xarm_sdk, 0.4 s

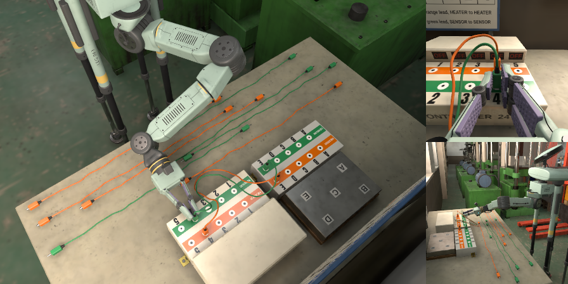R 823 -191 85, 98 0 -21, 0 -100 0, 13. Base. Camera 1114 -344 1009, -41 32 -86, 60 80 1
arm.set_servo_cartesian([823.0, -191.1, 85.1, 179.3, -78.1, 0.8])
arm.set_gripper_position(93)
base.move(0.0, 0.0, 0.0)

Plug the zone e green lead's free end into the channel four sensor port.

arm.set_servo_cartesian([823.5, -192.1, 86.1, 179.5, -78.0, 0.5])
arm.set_gripper_position(199)
base.move(-0.1, 0.0, 0.0)
